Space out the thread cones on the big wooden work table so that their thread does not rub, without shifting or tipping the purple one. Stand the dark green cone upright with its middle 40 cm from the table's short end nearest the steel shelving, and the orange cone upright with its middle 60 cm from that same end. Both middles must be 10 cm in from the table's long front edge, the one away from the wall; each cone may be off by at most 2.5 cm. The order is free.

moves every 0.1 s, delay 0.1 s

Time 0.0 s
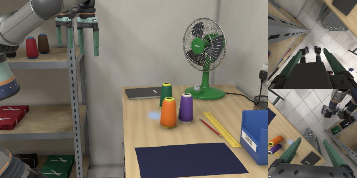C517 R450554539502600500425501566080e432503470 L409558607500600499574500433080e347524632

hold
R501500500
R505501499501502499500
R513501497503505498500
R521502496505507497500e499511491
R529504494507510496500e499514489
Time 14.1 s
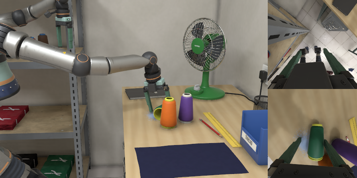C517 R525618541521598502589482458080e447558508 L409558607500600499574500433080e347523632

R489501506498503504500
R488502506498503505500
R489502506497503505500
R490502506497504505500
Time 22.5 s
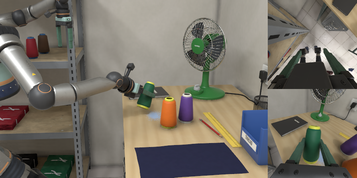C517 R512603552558546567577497436047e422574466 L409558607500600499574499433080e347524632

R498498499512500491500
R498499499511500492500
R500500498510501492500
R500501498510501492500
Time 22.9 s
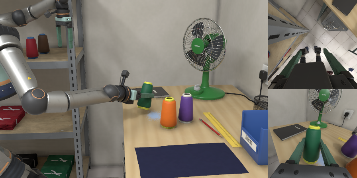C517 R511602551563526573576498435047e417578464 L409558607500600499574499433080e347524632

R499501499509500492500
R498502500508499493500
R498502500507500493500
R498502499506500494500
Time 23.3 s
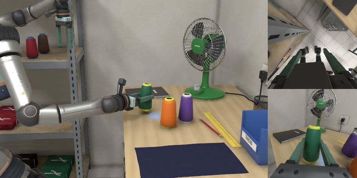C517 R511603550565509575576499435047e406594477 L409558607500600499574500433080e347524632

R499502499506500495500
R499502500505500496500
R499502500503500497500
R499500500
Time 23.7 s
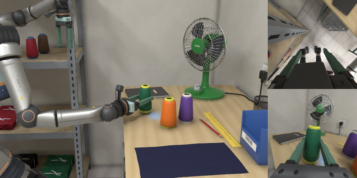C517 R510604550565499576576499435047e401600487 L409558607500600499574500433080e347524632

hold
hold
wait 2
R501502500
R501503500
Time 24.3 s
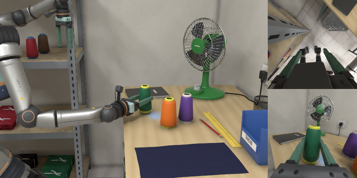C517 R510604550565498576576498435047e401601488 L409558607500600499574500433080e347524632

R501503500
R501502501
R501502501
R500502500
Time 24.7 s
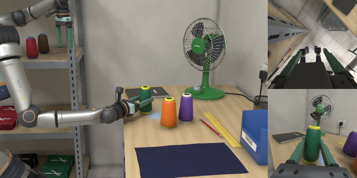C517 R511605550565498576576498435047e401601489 L409558607500600499574500433080e347524632

R500502499
hold
R500501500
R500502500
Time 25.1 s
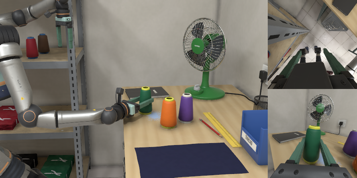C517 R511606550565498576576498435047e401601490 L409558607500600499574500433080e347524632

hold
R500500500
hold
hold
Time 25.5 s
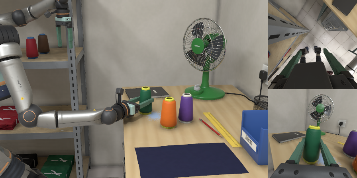C517 R511606550565498576576498435047e401601490 L409558607500600499574499433080e347524632

hold
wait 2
R500500500500500500533
hold
hold
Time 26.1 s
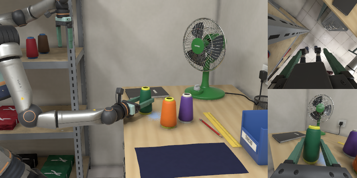C517 R511606550565498576576498435057e401601490 L409558607500600499574499433080e347524632

hold
hold
hold
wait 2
R497500497
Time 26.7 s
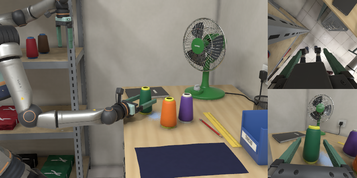C517 R511606550565498576576498435080e401601490 L409558607500600499574499433080e347524632

R494500494
R492499491
R491499488
R490499484
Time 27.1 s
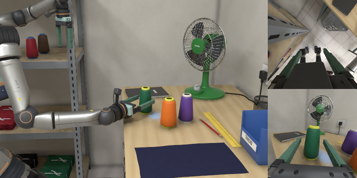C517 R508606547565498576576498435080e399601488 L409558607500600499574499433080e347524632

R490499481
R490498478501502500500
R490499476501503501500
R491499473500504501500
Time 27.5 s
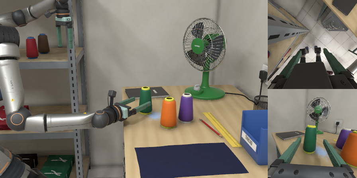C517 R504606538567498574574499433080e394601483 L409558607500600499574499433080e347524632

R493499471500504500500
R496499470500504500500
R499500469500505501500
R502499468500505501500
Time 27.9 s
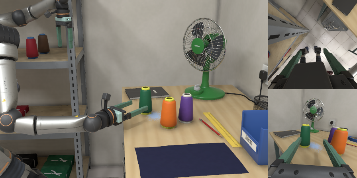C517 R501605526571499570570499429080e387600478 L409558607500600499574499433080e347524632

R505499468500504500500
R509499470500504500500
R512500472500504501500
R515500476500505501500
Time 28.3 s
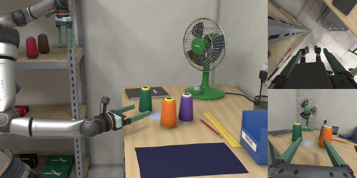C517 R504605512576500565565500424080e386599475 L409558607500600499574499433080e347524632

R517500479499505501500
R518500485499504501500
R520500489500504500500
R519501494500505500500
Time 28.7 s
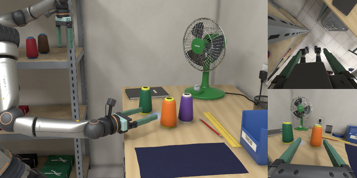C517 R511605504580501560560500420080e391597473 L409558607500600499574499433080e347524632

R517500498500505501500
R513500501
R509499502
R504500502
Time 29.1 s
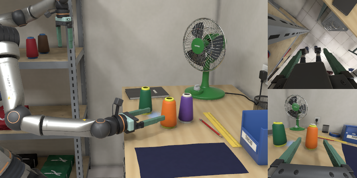C517 R518605503583501556556501417080e397597475 L409558607500600499574499433080e347524632

R501500501
hold
hold
R502500502
R505501505
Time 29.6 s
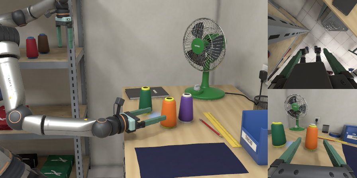C517 R519605504583501556556501417080e397597475 L409558607500600499574499433080e347524632

R509501507
R512501508499500500500
R514500510
R515499511
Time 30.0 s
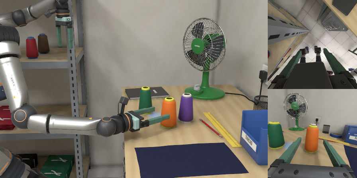C517 R523605507583502556556500417080e401596477 L409558607500600499574499433080e347524632

R516500511
R516501510
R514501510
R513500510
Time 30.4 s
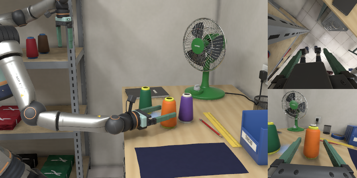C517 R530605512583502556556500417080e410595482 L409558607500600499574500433080e347524632

R510500507
R507500505
hold
hold
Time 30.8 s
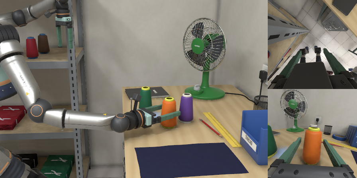C517 R534605515583502556556500417080e413594484 L409558607500600499574500433080e347524632

R500500500
hold
R500500500500501500497
hold
R500500500500500500497
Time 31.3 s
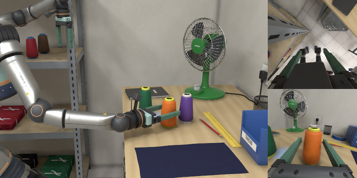C517 R534605515583502556556500417077e413594484 L409558607500600499574499433080e347524632

R500500500
R500500500500500500497
hold
R500500500500500500497
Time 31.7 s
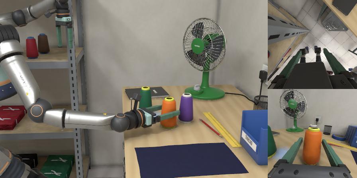C517 R534605514583502556556500417071e413594484 L409558607500600499574499433080e347524632

hold
R500500500500500500497
hold
R500500500500500500497
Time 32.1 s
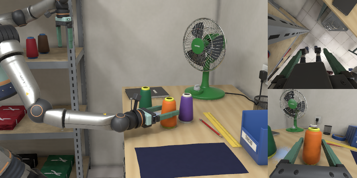C517 R534605514583502556556500417065e413594484 L409558607500600499574499433080e347524632

hold
R500500500500500500497
hold
R500500500500500500497
